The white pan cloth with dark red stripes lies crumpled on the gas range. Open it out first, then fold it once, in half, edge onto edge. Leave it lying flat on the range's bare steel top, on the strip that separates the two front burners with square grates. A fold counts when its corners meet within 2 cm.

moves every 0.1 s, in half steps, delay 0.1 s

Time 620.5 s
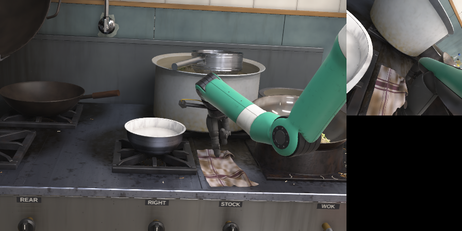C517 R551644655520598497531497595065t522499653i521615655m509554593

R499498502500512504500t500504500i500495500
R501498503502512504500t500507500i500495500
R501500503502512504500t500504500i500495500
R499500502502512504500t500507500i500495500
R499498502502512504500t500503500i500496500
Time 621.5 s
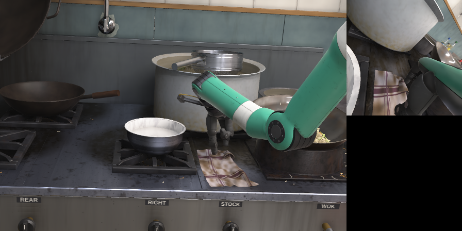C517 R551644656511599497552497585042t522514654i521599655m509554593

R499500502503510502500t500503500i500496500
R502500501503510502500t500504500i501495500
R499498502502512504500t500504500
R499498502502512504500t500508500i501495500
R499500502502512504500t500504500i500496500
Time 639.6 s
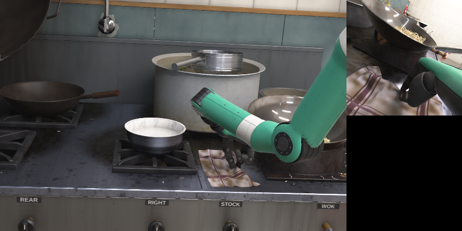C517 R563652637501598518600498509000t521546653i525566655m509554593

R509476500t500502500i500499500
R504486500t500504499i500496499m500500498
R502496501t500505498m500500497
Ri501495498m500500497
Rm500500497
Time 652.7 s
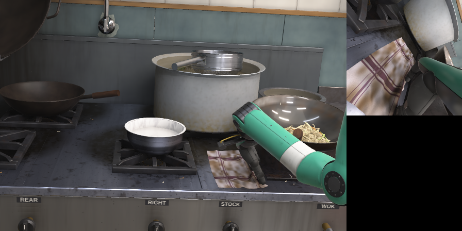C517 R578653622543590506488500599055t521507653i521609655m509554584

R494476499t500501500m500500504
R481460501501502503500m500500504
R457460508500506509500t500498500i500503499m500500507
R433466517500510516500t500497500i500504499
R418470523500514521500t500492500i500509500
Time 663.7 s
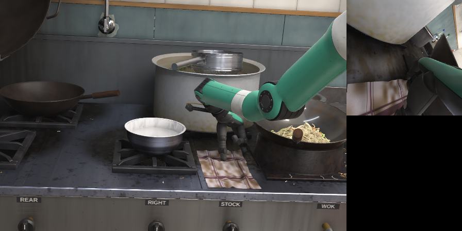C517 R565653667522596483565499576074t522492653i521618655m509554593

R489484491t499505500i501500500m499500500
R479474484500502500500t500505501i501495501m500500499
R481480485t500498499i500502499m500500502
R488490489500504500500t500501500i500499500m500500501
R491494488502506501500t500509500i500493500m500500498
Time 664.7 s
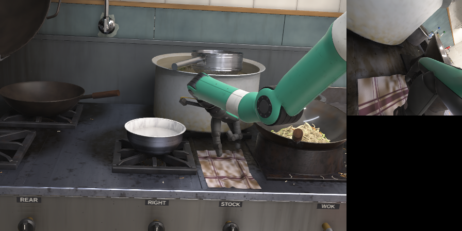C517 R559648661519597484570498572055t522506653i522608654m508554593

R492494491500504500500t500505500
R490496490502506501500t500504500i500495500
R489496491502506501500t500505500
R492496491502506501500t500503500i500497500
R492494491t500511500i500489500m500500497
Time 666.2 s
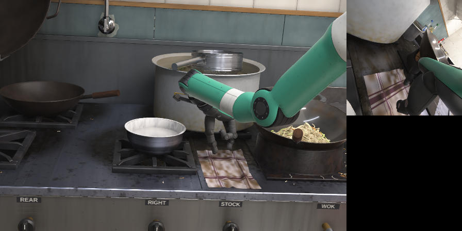C517 R552645655515598486578497563030t522524653i522592654m509554593

R500496472498486499500t500505500i500496500m500500499
R502494448497472498500t500502500i500499500m499500500
R501494436497466498500t500503500i500498500m499500500
R501494436497464498500t500510499i501491499m500500497
R502496435498466496500t499502500i500497500m500500501
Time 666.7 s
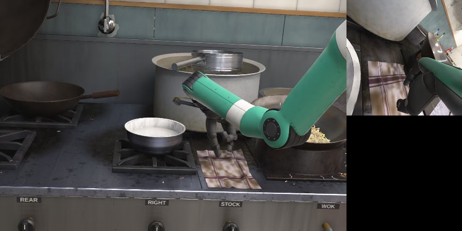C517 R553643644519597487563498578025t522527653i522590654m508554592

R503500433498466496500t500505499i501495499m501500499
R506502432498466496500t500498501i500501501m500500502
R508504433498466496500t500502500i500497500m500500501
R508508433498466496500t501510498i501490498m500500498
R510512430499466497500t500501500i500498500m500500501
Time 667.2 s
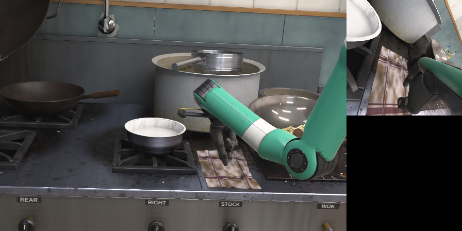C517 R554643626526596494533497594017t521532653i523585654m508554592

R512514431499466497500t500501500i500499500m500500501
R513516432499466497500t499496502i499504502
R512516431501466498500t500501500i500499500
R512514433501468498500t500509498i501492498m500500497
R508508461501480498500t500499500i500499500m500501500
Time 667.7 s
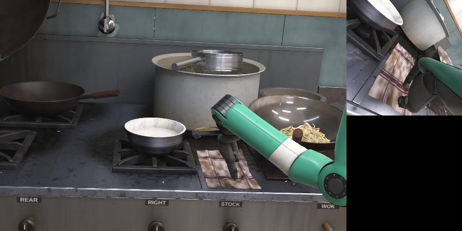C517 R557647607529596504500496600013t522535653i523582654m509554592

R504502489t500497501
R500500500m500500502
Rm500500501
R499504502
R500516500500502500500
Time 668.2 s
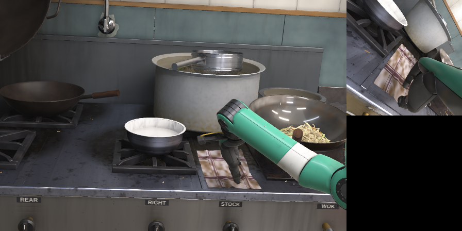C517 R558648604529596506495495600014t521534653i523582655m509554593

R500526500500504500500
R500524500
R500516500
R500510500
hold
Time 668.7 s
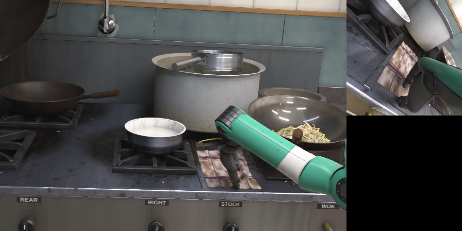C517 R558652604529596505496495600014t521534653i523582655m509554593

hold
Rt501503500i500498500
Rt501506500i500495500
hold
Rt501506500i500495500
Rt502506500i501495500
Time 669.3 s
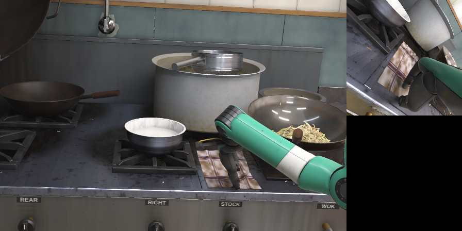C517 R558653604529596505496496600010t519536653i523578655m509554593

Rt502506500i501495500
Rt502507500i501495500
Rt502507499i500495500
Rt502508499i500495500
Rt502507499i500495500
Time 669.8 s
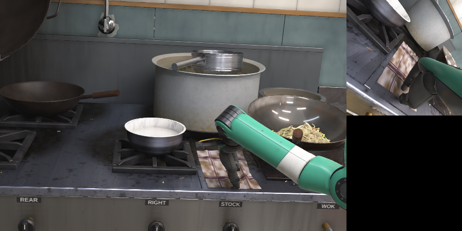C517 R558653604529596505496496600000t519542654i524571655m509554593

Ri501494500
Rt501503500i501494499
Rt500503500i501493498
Rt500504500
hold
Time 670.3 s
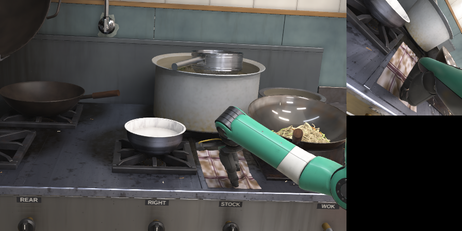C517 R558653604529596506496495600000t521549653i525566655m509554593

Rt501505500
Rt500503500i500499500
Rt501503499i501497499m500500498
Rt501503499i501495499m500500497
Rm500500497
Rt501504499m500500497
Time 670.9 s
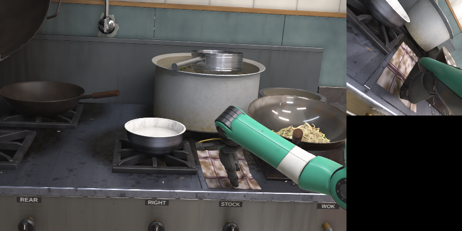C517 R558653604529596506496495600000t521551654i525567656m509555591

hold
hold
R503496499500500500500
R503488499
R503486499499500506500t501501499i500497499m500500501
R502490501500500512500t501500499i500499499m500500503
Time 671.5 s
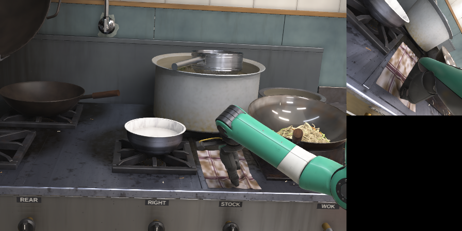C517 R558651604529596506496495600000t521551654i525567656m509555588

R503496502499500513500t500493500i499506500m500500505
R504500500498500515500t501499500i500502500
R504500500498500515500t500494500i499506500
R504500500498500515500t500498500i500502500
R502500501498500515500t500493500i499507500
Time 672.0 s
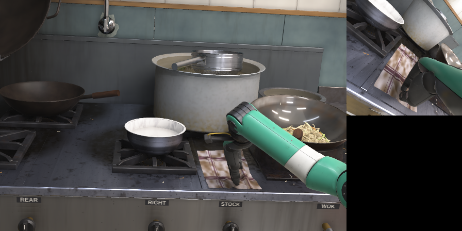C517 R559651604516599504497496600000t521546653i524570655m509554593

R504500500499500513500t500498500i500502500
R504500500499500513500t500494500i499506500
R503502502499500513500t500499500i500501500
R502504501500500509500t500494500i499506500
R500508500499498506500t500494500i499506500
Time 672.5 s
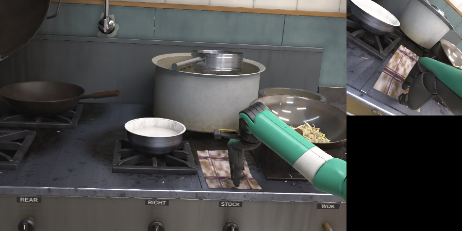C517 R559651604503600503497497600006t521540653i524577655m509555593

R500510500
R501512498
hold
hold
R502504501t501499500
hold
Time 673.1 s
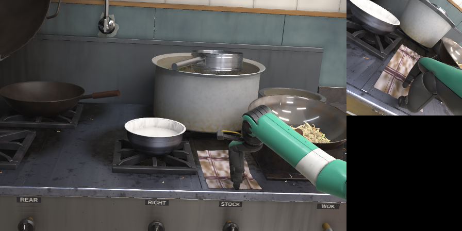C517 R559653604500600503496497600014t521534653i523582655m509555593

R500504500t501503500i501495500
Rt500505500i501493500
Ri501493499
Rt501505500i501493500
Rt500505500i500494500
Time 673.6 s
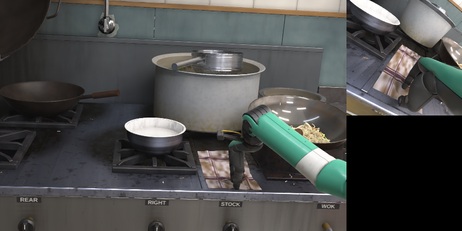C517 R559653604500600502496498600009t521536653i524576655m509555593

Rt500505500i500495500
Rt500506500i501494500
Rt500507500i501494500
Rt500508499i501494499
Rt500508499i501493498
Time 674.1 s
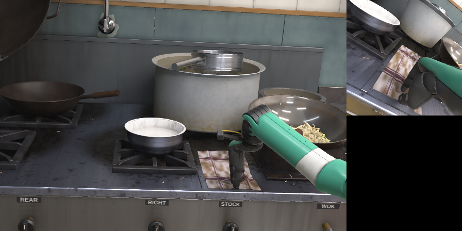C517 R559653604500600502496498600000t521540654i525568656m509555593

Rt501508499
hold
Rt500507500
Rt500508499
Rt500509499
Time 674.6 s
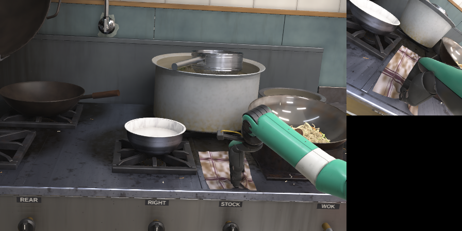C517 R559653604500600502496498600000t521546654i525563655m509555593

Rt501507498i500499500m500500499
Rm500500497
Rt501505498m500500496
Rt501505498i501497499
Rm500500498
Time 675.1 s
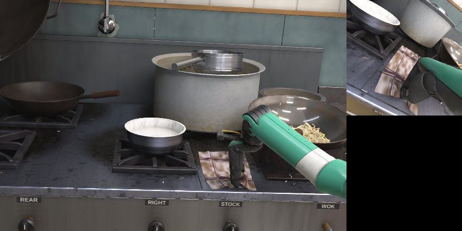C517 R559653604500600503496497600000t521550654i525565655m509555590

Rt501506499
Ri500497499
hold
R502502501m500500499
R502498501
R500490500
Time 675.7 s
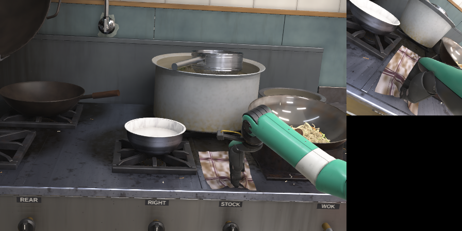C517 R559653604500600503496497600000t521550654i525565655m509555588

R499480502
R499476506
R501476507
R501478507
hold
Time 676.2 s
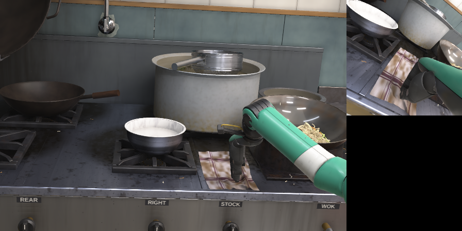C517 R559648605500600503497497600000t520550654i525566655m509555588

Rt501503499i500498500m500500502
Rm500500503
Rt501502499
Rt501502499i500499500m500500502
Rm500500502
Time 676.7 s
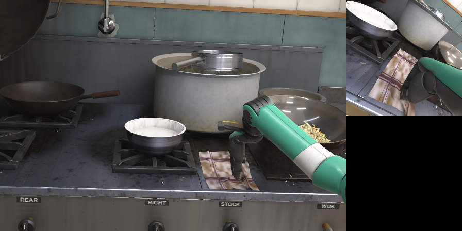C517 R559646605500600503497497600000t520549654i525565655m509555590

hold
Rt501504499i500498499
Ri500497499
Rm500500499
hold
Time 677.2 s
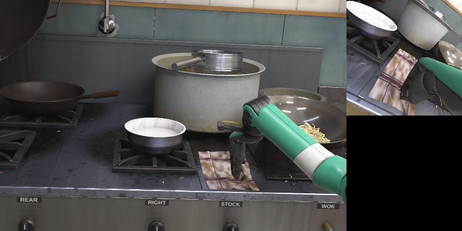C517 R559646605500600503497497600000t520549654i525566655m509555591

Rt501502499i500499500
R500502500t501500499i500501500m500500501
R499504502t501493500i499511501
R499504502t501499500i499506501
R499502502500498500500t501495500i499508500m500500501
R500502500t500502500i499505501
R500504500t500496500i499505499
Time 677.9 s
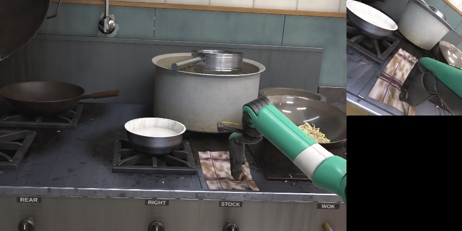C517 R559647606500600503496497600000t521546654i524570656m509555593

Rt500500499i500500499
R499502502498498499500t500494500i500504499
R499502502t500499500i500500499
R499504502t500494500i499506499
R500504500t501498500i500502500
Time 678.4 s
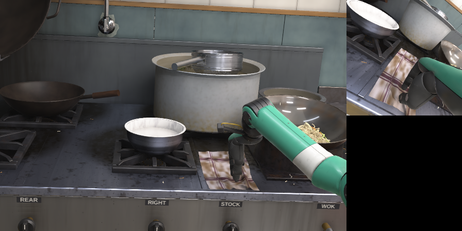C517 R559648606500600502495498600003t521542653i524575655m509555593

R500504500499498502500t500493500i499508500
R500504500t500497500i499503500
R501510503t500492500i499507500
R501516503t500489500i499510500
R500518500
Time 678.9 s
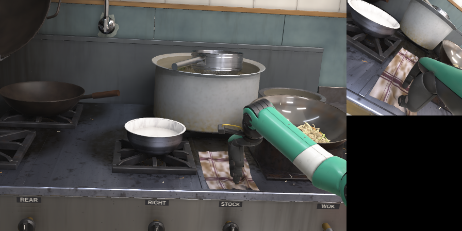C517 R558650606500600501494499600013t521535653i523581655m509555593

R500516500t500499500i500501500
R499510502t500501500i500499500
R501504503500502500500t500504500i500497500
R501504503t501505499i500497499
R501504503501502498500t501509499i501493499m500500497
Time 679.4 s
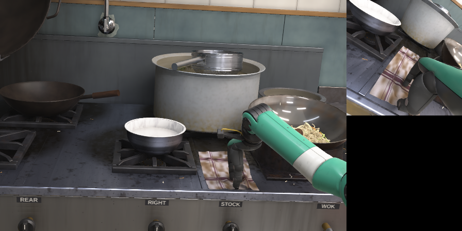C517 R558653607499600501494499600023t521528653i522587655m509555593

R502504504501504498500t501512498i501490498m500499496
R501502503502504501500t501511498i501491498m500499496
R501502503t501508498i501493498m500500496
R501502503503502499500t500505499i500495499m500500496
R500500504501504498500t500503500i500497500m500500496
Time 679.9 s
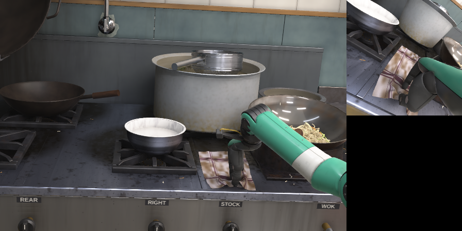C517 R559653608499600502497498600003t522542651i524576652m509554588

R500500504t500503500i500498500m500500496
Rt500503500i500497500m500500496
Rt500503500m500500496
Rt500503500i500497500
Rt500503500i500497500m500501498
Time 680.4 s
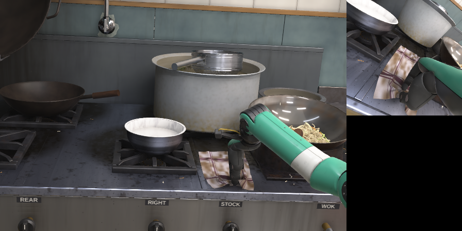C517 R559653608500600502499498600000t522546651i525571652m509554581

hold
Ri500499500m500502498
Rt500499501i500501501m500501499
Rt499498501i499502501
Rm500500502
Rm500499503
Rm500499503
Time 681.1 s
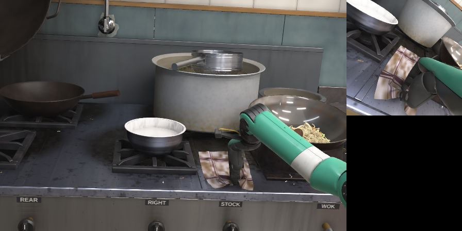C517 R559653608500600502499498600000t522548651i525570653m509556580

Rt500498501m500499503
Ri500501501
Rm500500502
hold
Rm500500501
R500500500t500500501m500500501
R500498500
R500496500i500499500
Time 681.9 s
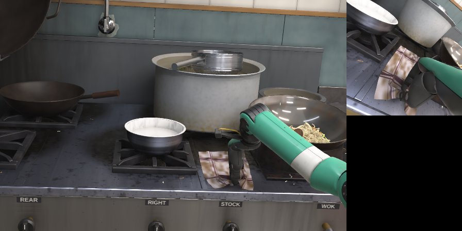C517 R559653608500600502499498600000t522547652i525571654m509555584

R500494500t500501500
R500488500i500498500
R499478502m500500501
R500472504t500501500
R500470504t500501500i500499500
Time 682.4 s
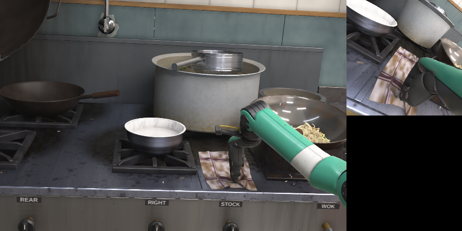C517 R559650608500600502499498600000t522548653i525569654m509555585

R499476502t499503501i500498501m500500508
R499488502i500498501
Ri500496500
Rt501504499i501495499m500500501
Rt501505498i501495498m500500497
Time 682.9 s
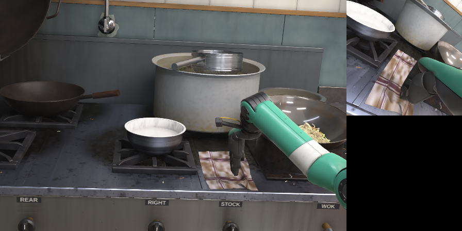C517 R559645609500600502499498600000t521550654i524568656m509554593

Ri501496499m500499496
Rm500500496
Rt500504499i500497500
Rt499493502i499511502m499500508
Rt500475504i498535503m498504533
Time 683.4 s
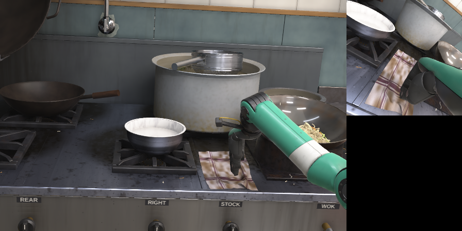C517 R559645609500600502499498600000t522551653i525567656m509554588

Rt499458503i503546501m497544560
Rt501451498i504543497m498573553
Rt501465496i504522497m499566528
Rt501475495i504517496
Rm500512500
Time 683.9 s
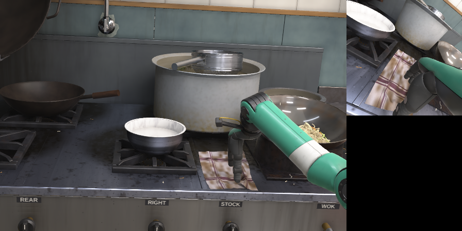C517 R559645609500600502499498600100t522499655i527620656m506618655

Rm500505499
Rt499500500i500499500m500501499
Rt500504501i500497501m500498500
R500502500500498500500m500499500
R500504500500496500500t500503501i500498501
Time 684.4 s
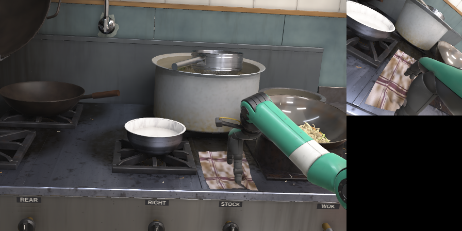C517 R559645609500600502499498600119t521488652i530627654m506629654

R500504500t500505501i500496501m500498500
R500504500500498500500t500504500i500497500m500497500
R498504499500496500500i500497500m500495500
Rt499503499i500498499m500495500
R500502500500498500500t499503500i500497500m500495500
